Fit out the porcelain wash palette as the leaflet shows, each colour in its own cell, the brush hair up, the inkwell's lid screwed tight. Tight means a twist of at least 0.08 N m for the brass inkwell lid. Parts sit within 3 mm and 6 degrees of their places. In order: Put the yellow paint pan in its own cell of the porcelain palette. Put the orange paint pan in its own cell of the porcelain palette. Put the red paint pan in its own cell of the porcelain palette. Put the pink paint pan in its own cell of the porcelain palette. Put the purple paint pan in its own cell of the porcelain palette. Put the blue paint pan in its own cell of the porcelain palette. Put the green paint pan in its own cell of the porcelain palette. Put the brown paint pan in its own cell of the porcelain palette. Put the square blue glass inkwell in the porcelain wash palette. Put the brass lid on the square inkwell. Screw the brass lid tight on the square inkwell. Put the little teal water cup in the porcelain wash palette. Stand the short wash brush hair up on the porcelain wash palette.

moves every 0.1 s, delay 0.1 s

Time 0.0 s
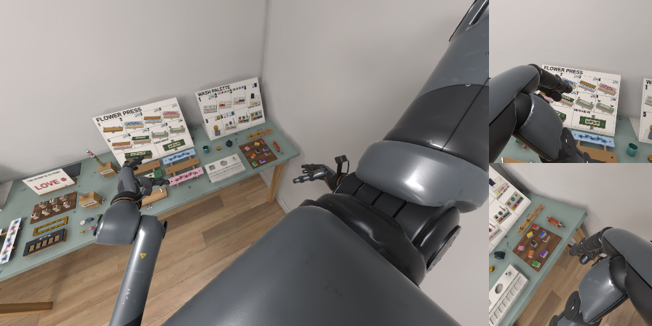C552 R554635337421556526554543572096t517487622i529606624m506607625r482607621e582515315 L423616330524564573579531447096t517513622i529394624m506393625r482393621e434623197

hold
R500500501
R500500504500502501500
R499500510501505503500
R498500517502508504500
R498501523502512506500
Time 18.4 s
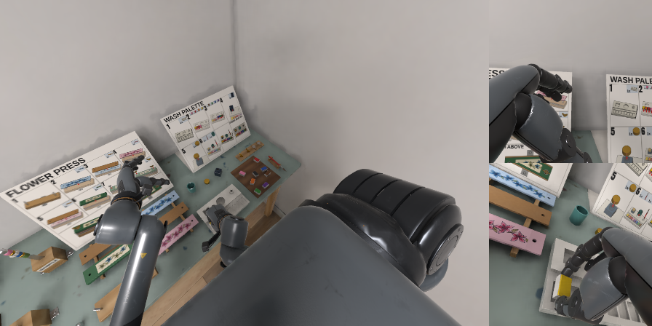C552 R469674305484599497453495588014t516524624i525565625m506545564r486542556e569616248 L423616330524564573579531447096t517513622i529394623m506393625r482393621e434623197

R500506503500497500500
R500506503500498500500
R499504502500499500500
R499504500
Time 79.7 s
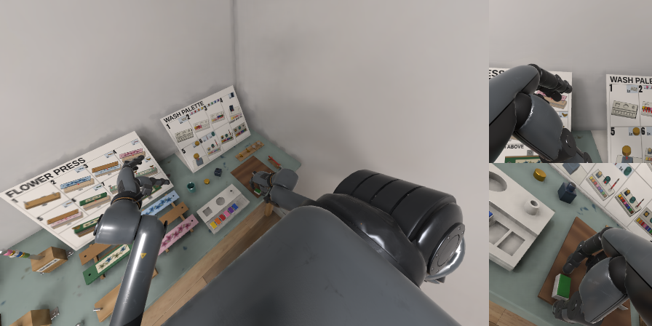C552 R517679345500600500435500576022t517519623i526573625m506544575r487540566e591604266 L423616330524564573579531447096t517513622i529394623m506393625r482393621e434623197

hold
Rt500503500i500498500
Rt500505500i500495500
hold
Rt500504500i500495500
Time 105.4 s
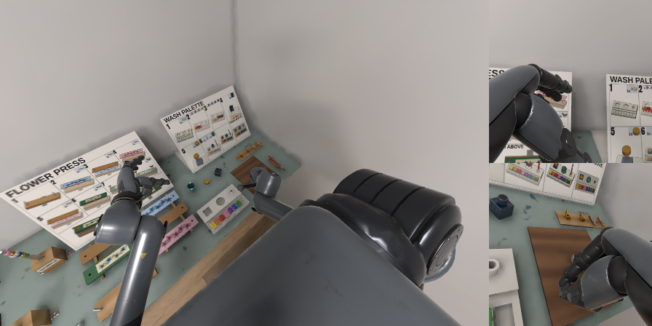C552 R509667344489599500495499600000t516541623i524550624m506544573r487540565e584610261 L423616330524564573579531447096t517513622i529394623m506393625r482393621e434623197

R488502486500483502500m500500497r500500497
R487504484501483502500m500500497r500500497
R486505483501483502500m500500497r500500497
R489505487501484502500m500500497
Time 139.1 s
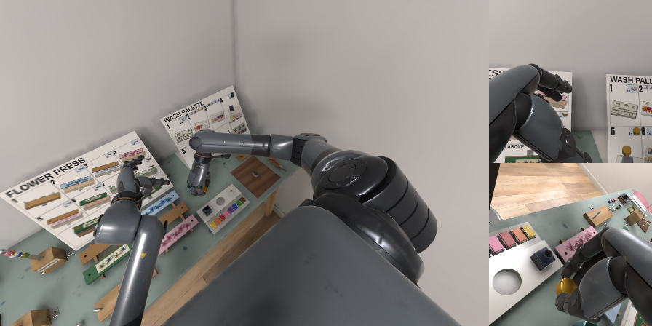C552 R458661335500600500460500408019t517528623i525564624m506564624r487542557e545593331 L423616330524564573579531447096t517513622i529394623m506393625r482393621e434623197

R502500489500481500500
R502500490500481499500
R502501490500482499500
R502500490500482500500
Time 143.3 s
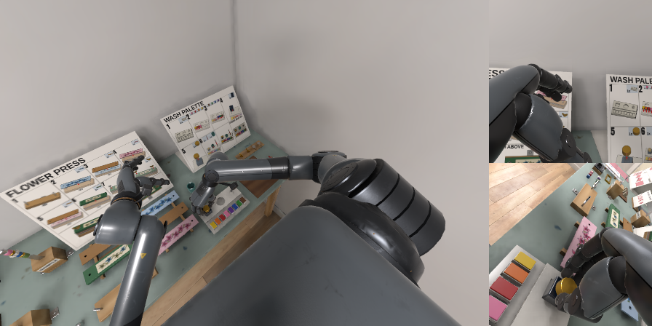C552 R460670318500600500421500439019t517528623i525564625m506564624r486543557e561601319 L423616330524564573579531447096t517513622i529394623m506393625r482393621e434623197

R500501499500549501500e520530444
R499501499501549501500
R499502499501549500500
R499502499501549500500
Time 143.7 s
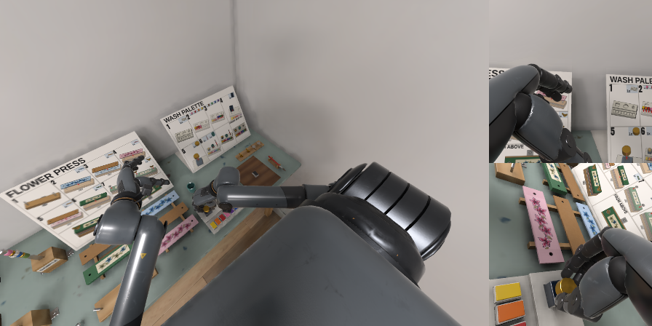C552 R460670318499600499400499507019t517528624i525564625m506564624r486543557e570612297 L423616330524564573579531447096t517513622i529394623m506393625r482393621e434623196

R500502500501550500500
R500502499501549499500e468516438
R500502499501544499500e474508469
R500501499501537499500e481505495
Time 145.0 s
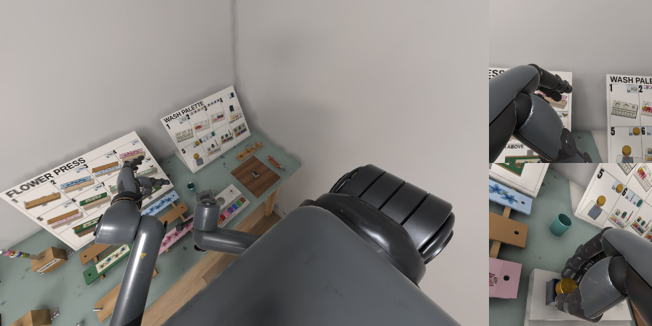C552 R460670318499600501469499595019t517528624i525564625m506564624r486543557e553624267 L423616330524564573579531447096t517513622i529394623m506393625r482393621e434623197

R500501500500493499500i500501500m500501500
R501501500500486500500t501498500i500502500m500502500
R501500500500475500500t500498500i500502500m500502500
R501499500500465500500t500494500i501507500m500506500r500499501e530489536
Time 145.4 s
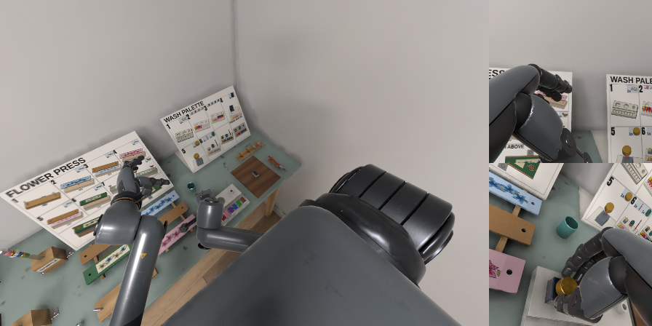C552 R460670318500600501455499589023t517526624i525566625m506566624r486543557e556623269 L423616330524564573579531447096t517513622i529394623m506393625r482393621e435623197

R500498500500455500500t500492500i501509499m500508500r500499505
R501498500500447500500t500494500
R500498500499444500500i500504500r500499505
R500498501499445500500i500501500r500499505e508449585
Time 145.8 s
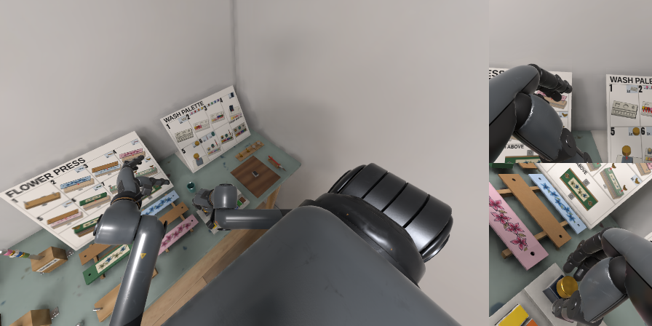C552 R460670318500600502408500539038t517519624i526575624m506574625r487542561e569615290 L423616330524564573579531447096t517513622i529394623m506393625r482393621e434623197

R500498502499448500500r500499505
R501498503499451500500
R501498503499452500500e470454552
R500498503499452500500
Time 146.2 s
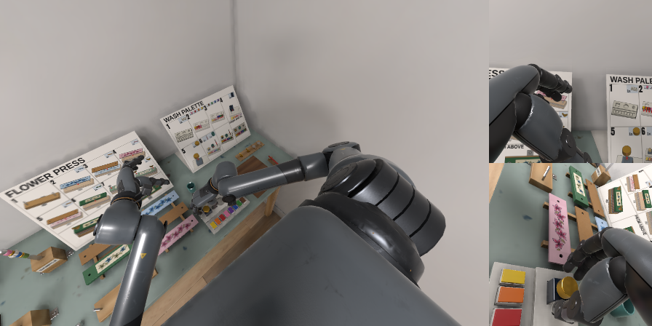C552 R461670318500600501407500464039t517519624i526575625m506574625r487540566e567594322 L423616330524564573579531447096t517513622i529394623m506393625r482393621e434623196

R499498501499451499500
R498498499499447499500
R498498499499444499500
R498498499499444499500
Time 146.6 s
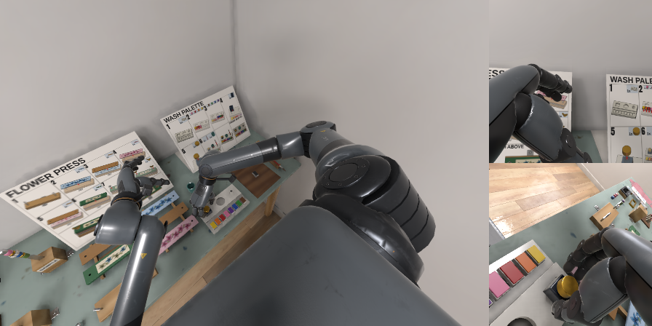C552 R461670319499600501457500410039t517519624i526575625m506574625r487541567e551586334 L423616330524564573579531447096t517513622i529394623m506393625r482393621e434623196

R498499499499447499500
R498500499500453499500
R499500500500462499500
R499499500500474499500
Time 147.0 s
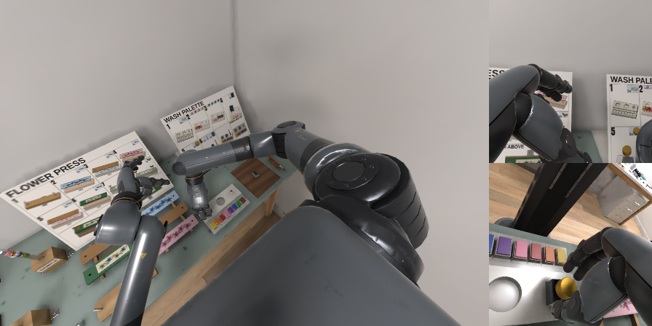C552 R460670319499600499528499404039t517519624i526575625m506574625r487541567e531586335 L423616330524564573579531447096t517513622i529394623m506393625r482393621e435623197

R500499500501484499500
R500500500501493500500
R500500499500498500500
hold
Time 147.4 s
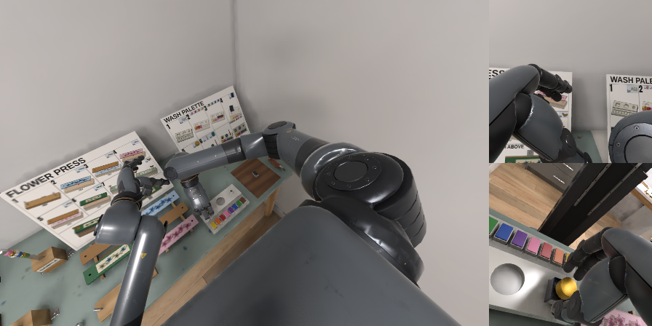C552 R460670319500600499547500412039t517519624i526575625m506574625r487541567e525586334 L423616330524564573579531447096t517513622i529394623m506393625r482393621e435623197

hold
Rt499506500i500495500m500495500
R500500500
Rm500495500
Rt500505500i500495500m500495500
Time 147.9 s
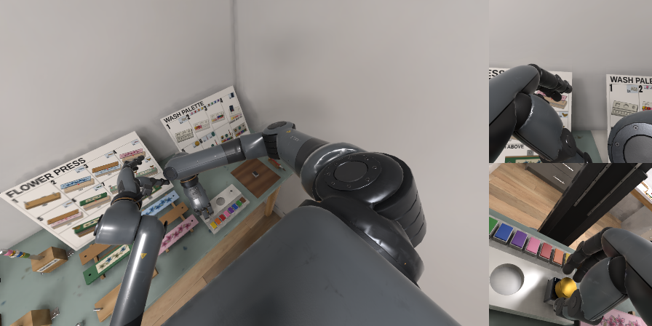C552 R460670319500600499547499412031t517523624i526571625m506570625r487541567e525586334 L423616330524564573579531447096t517513622i529394623m506393625r482393621e435623197

Rt500505500i500495500m500495500
R500500500500501500500i500495500m500495500
R500500500500506500500t500505500i500495500m500495500
R500500500500513500500t500499500i500495500m500500499
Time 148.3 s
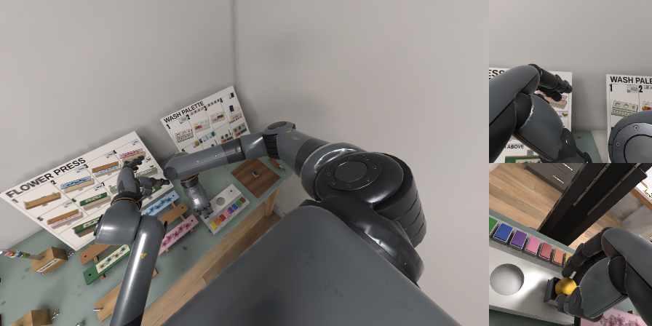C552 R460670319500600499546499411022t516527624i525566625m506566625r487541567e525586334 L423616330524564573579531447096t517513622i529394623m506393625r482393621e435623197

R501501500500522500500t501505499i500498500m500498499e517499503
R501501500500531500500t501510497i500497499m500496498r500500498
R501500500500540501500t502513496m500495498r500500497
R501500500499546501500t502513496i500496498m500494498
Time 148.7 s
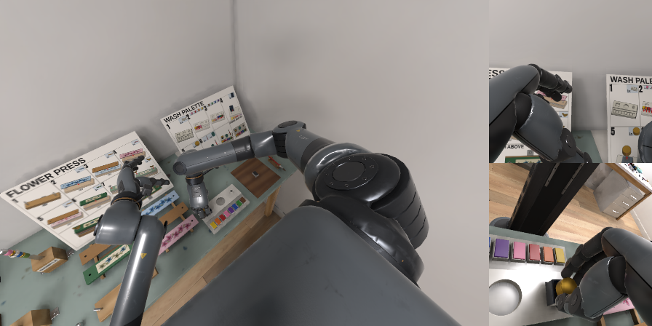C552 R460670319500600500509500400020t516528624i525565625m506565624r487541566e532586335 L423616330524564573579531447096t517513622i529394623m506393625r482393621e435623197

R501500500499549501500t501511497i500495498r500500497
R501500500500549501500r500500497e545496496
R501500499500549501500
R501500499500549501500r500500497
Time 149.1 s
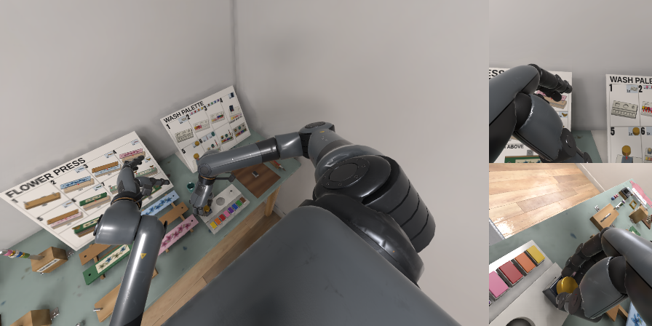C552 R460670319500600500441500420019t516530623i525565624m506566624r487541562e550586334 L423616330524564573579531447096t517513622i529394623m506393625r482393621e434623197

R500500499500547501500e537511480
R500500498500545501500
R500501498500546501500r500501497e530540453
R499501498501548501500 L500500500
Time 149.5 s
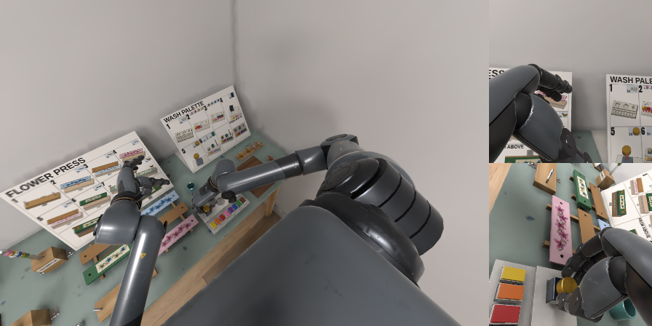C552 R461670318500600500405500468019t516529623i525565624m506566624r487541560e566590326 L423616330524564573579531447096t517513622i529394623m506393625r482393621e434623197

R499500499501549501500
R499500499501550501500
R500501500502550500500r500501499
R500501500502549500500
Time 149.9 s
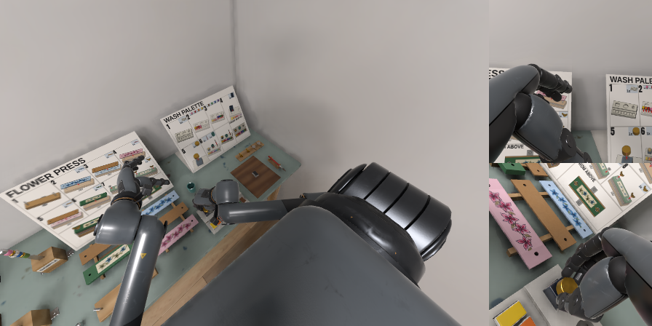C552 R460670318499600499412500548019t516529623i525565624m506566624r487542557e571611298 L423616330524564573579531447096t517513622i529394623m506393625r482393621e434623197

R499501500501545500500e470524446
R499501500501539499500
R500501500501529499500
R500500500501520499500
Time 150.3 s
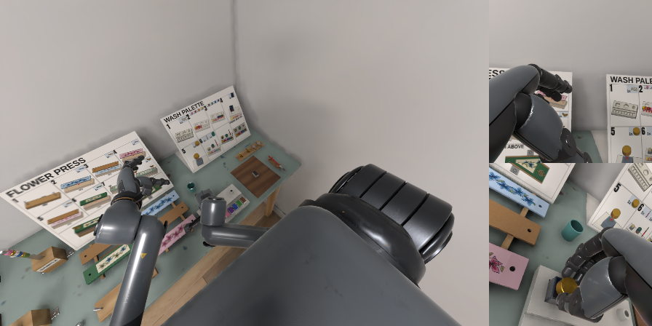C552 R460670318499600500456499590019t516529623i525565624m506566624r486543556e560622275 L423616330524564573579531447096t517513622i529394623m506393625r482393621e435623197

R500500500500511499500t502509498i500496499
Rt502507499i500497500m500495499
hold
hold
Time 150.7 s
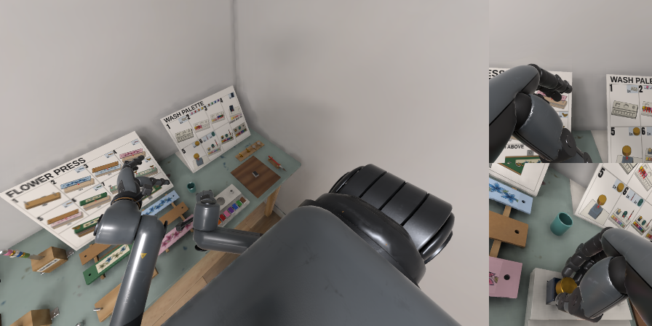C552 R460670318500600501469499595020t517529623i525565625m506565625r486543556e554624269 L423616330524564573579531447096t517513622i529394623m506393625r482393621e435623197

Rt500506499i500497499m500496499
R501501500500499500500t500503499i500499499m500498499
R501501500500494500500t500499500i500501500m500501500
R501500500500487500500t500499500
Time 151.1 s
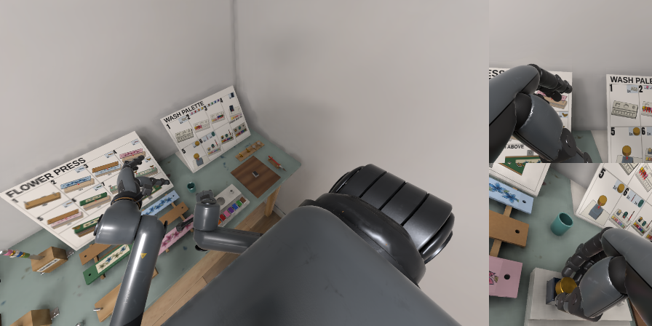C552 R460670318500600501468499595020t517528624i525566624m506565625r486543556e554624270 L423616330524564573579531447096t517513622i529394623m506393625r482393621e435623197

R501500500500477500500t500498500i500502500m500502500
R501499500500467500500t500498500i500502500m500503500e528489533
R500499500500458500500t500495500i500505500m500505500r500500501
R500498500500452500500t500492500i501507500m500508500r500499505
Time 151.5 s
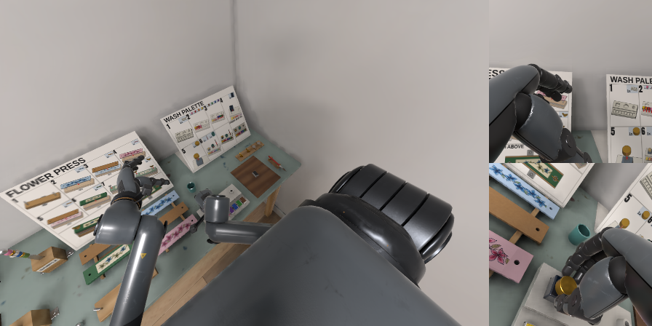C552 R460670318500600501434500575025t517526624i525568625m506568625r486543556e562621278 L423616330524564573579531447096t517513622i529394623m506393625r482393621e434623197

R500498501500449500500m500506500e523463571
R500498500500449500500r500499505
R500498501499451500500r500499505
R500498501499452500500r500499505
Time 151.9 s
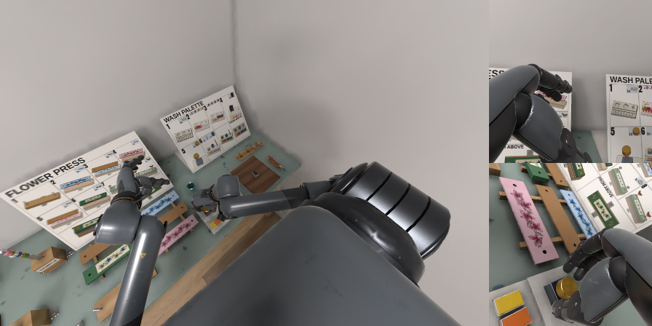C552 R460670318500600502400500510039t517519624i526575625m506575625r487541562e571607305 L423616330524564573579531447096t517513622i529394623m506393625r482393621e434623197

R501498503499454500500r500499504
R501499503499456500500e468459544
R500499503499455499500
R499498500499451499500
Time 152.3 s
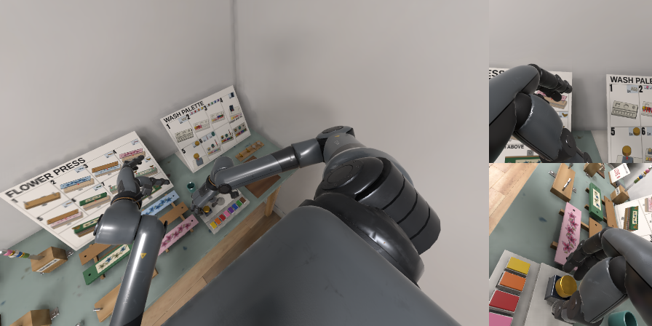C552 R461670319500600501417500445040t517519624i526575625m506575625r487540566e563586330 L423616330524564573579531447096t517513622i529394623m506393625r482393621e434623197

R498498499499449499500
R498499499499448499500
R498499499499451499500
R498499499499458499500
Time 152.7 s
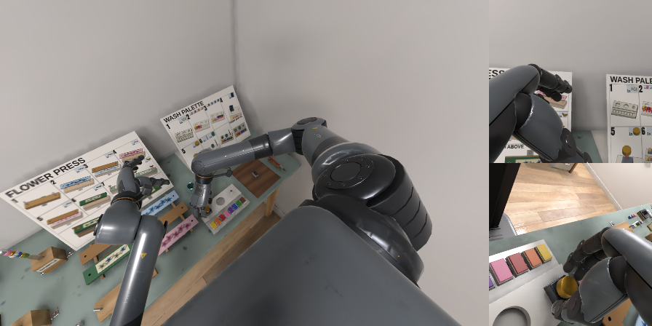C552 R461670319499600500476500403040t517519624i526575625m506575625r487540566e545584336 L423616330524564573579531447096t517513622i529394623m506393625r482393621e434623197

R498499499500467499500
R499499500500477499500
R500499500500486499500
R500500500500494499500
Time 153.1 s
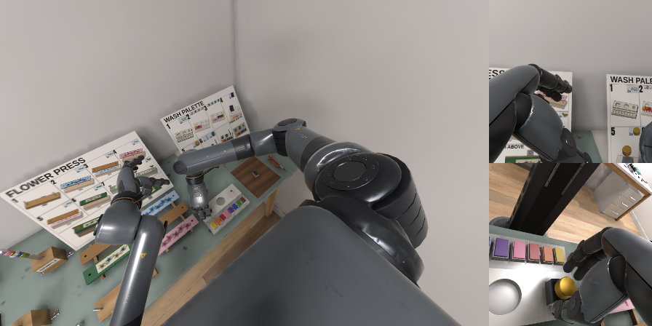C552 R460670319500600499519499402040t517519624i526575625m506575625r487540566e532585336 L423616330524564573579531447096t517513622i529394623m506393625r482393621e435623197

hold
hold
Rt500503500i500497500m500497500
Rt500505500i500495500m500494500
Rt500505500
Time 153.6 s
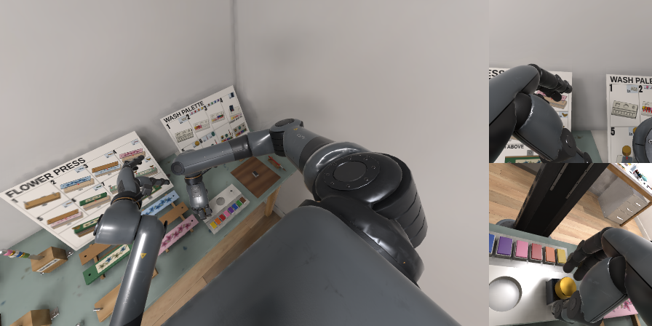C552 R460670319500600499522499403037t517520624i526574625m506574625r487540566e530585336 L423616330524564573579531447096t517513622i529394623m506393625r482393621e434623197

Rt500505500i500495500m500494500
Rt500504500i500495500m500494500
R500500500500501500500t499504500i500495500m500494500
R500500500500506500500t499504500i499495500m500494500
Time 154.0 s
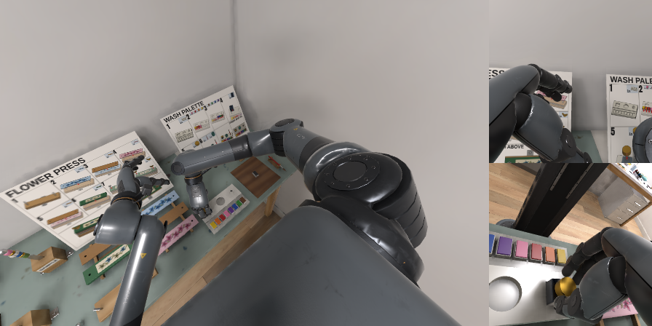C552 R460670319500600499522499402025t517525624i525567625m506566625r487540566e530585336 L423616330524564573579531447096t517513622i529394623m506393625r482393621e434623197

R501500500500513501500t500505500i499495500m500500499
R501501500500523501500t500501500i500499500m500498499
R501501500500532500500t501508498i500497499m500495498r500500499e529498501
R501500500500541500500t502515496i499493498m500490497r500500497
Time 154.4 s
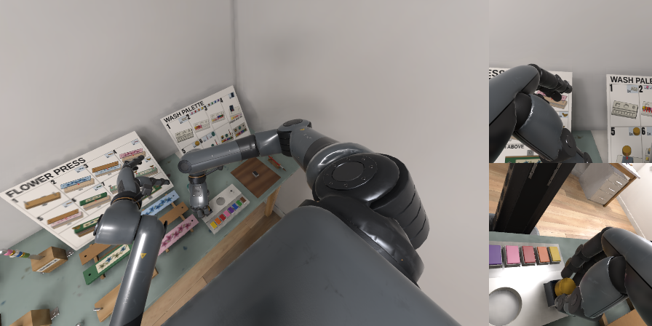C552 R460670319500600499496499400022t516527624i525565625m506565625r487540566e535585336 L423616330524564573579531447096t517513622i529394623m506393625r482393621e434623197

R501500500500547501500t503520494i499490497m500489496
R501501500500550501500r500500497
R501501500500551501500t502520494i499489497m500489496r500500497
R501501500500548501500
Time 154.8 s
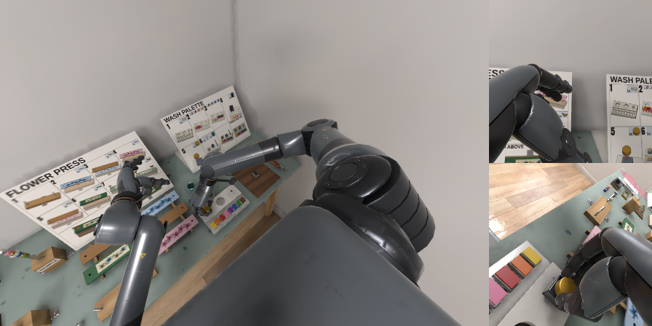C552 R460670319500600500433501426018t517529623i525564625m506563625r487540563e552584334 L423616330524564573579531447096t517513622i529394623m506393625r482393621e434623197

R501500499500545501500r500500497
R500501498500545501500e534533463
R500501498500545502500r500500497
R500501498500546501500
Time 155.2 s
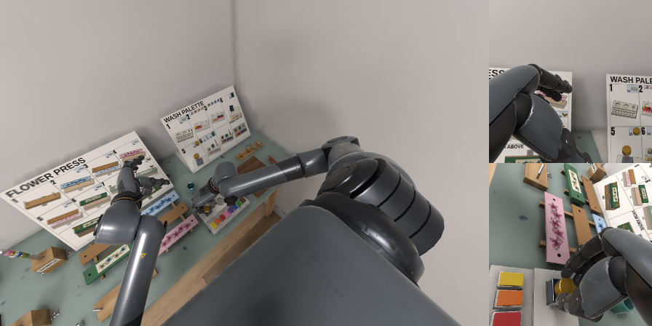C552 R460670318500600500401500485018t516529624i525564625m506563625r487540560e567591325 L423616330524564573579531447096t517513622i529394623m506393625r482393621e434623196

R500501499501549501500
R500501500501551500500t503520494r500501499
R500501500501552500500
R500501499501552500500
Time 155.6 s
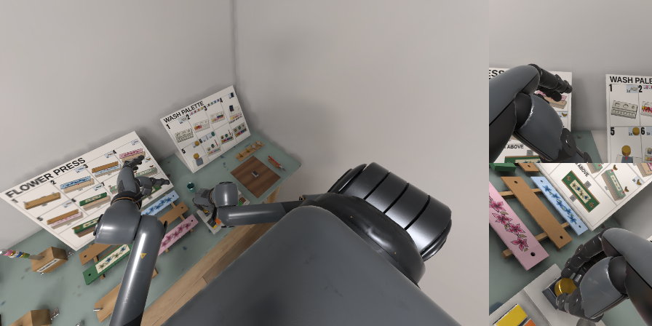C552 R460670318499600500416500554018t516529624i525564625m506563625r487541558e570612297 L423616330524564573579531447096t517513622i529394623m506393625r482393621e434623197

R500501499501551500500r500501499e462525443
R499501499501547499500
R499501500500542499500e462510477
R500501500500534499500e471505498
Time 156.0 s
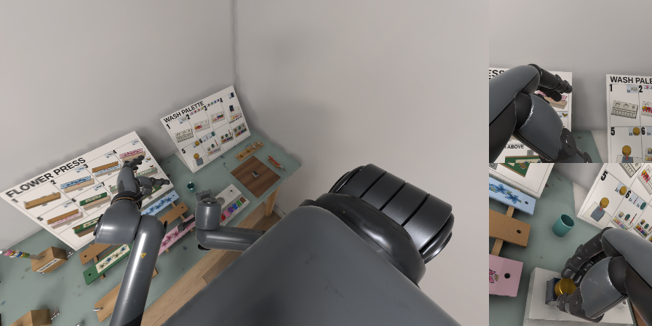C552 R460670318499600501473499596018t515529623i525564625m506563625r487542557e556623273 L423616330524564573579531447096t517513622i529394623m506393625r482393621e434623197

R500501500500524499500t506520494r500501500e481503508
R501501500500514499500
Re495500503
hold
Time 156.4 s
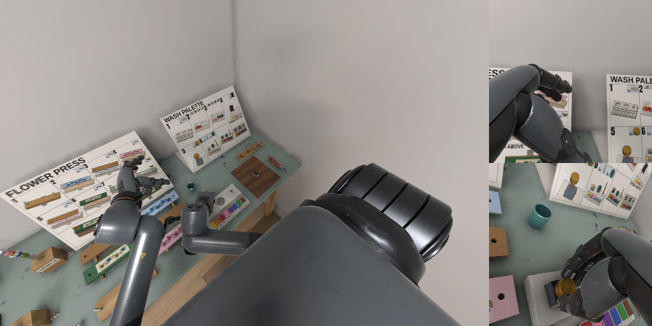C552 R460670318500600501503499600018t514529623i525564625m506563625r486543557e547625273 L423616330524564573579531447096t517513622i529394623m506393625r482393621e435623197

hold
hold
R500501499500503500500e498500503
R500501500500506500500t507520494i499489496e496500505
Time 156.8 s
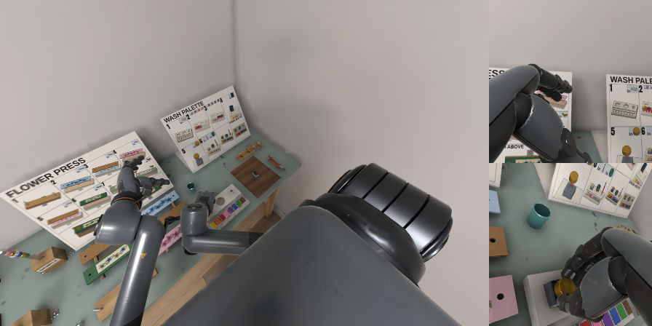C552 R460670318500600501503499600018t515529623i525564625m506563625r486543557e547625274 L423616330524564573579531447096t517513622i529394623m506393625r482393621e434623197

R500501500500509500500e493501506
R499500500500513500500
R499500500500516500500
R498500500500518501500
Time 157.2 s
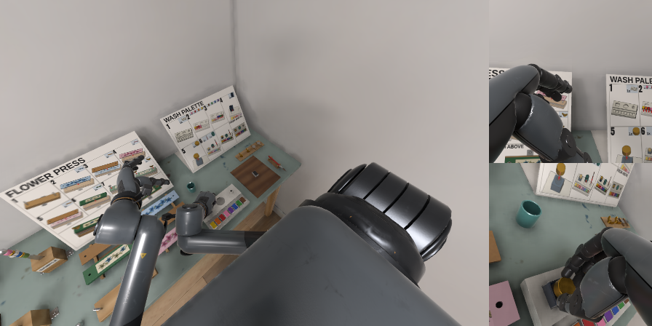C552 R460670318501600501519499598018t515529623i525564625m506562625r486543557e544625275 L423616330524564573579531447096t517513622i529394623m506393625r482393621e434623197

R498500500500517501500
R497500500500515500500t508520494m500493497
R497500500500511500500
R497500501500508500500e491499500
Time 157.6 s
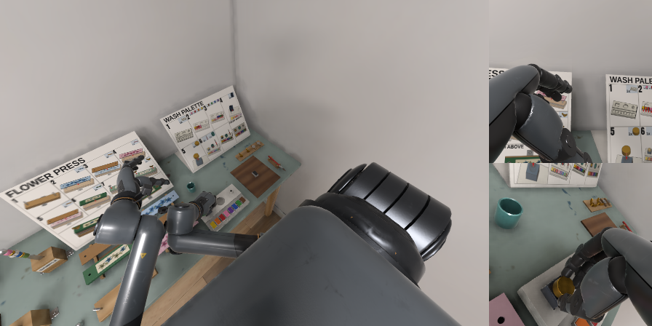C552 R460670318501600501541499591017t514529623i525565625m506560624r486543557e536625272 L423616330524564573579531447096t517513622i529394623m506393625r482393621e434623197

Rt510520494i499487496
hold
hold
Rt504511498i499494499m500497499
R498500500500499501500t499500500i500499500m500499500 L499500500
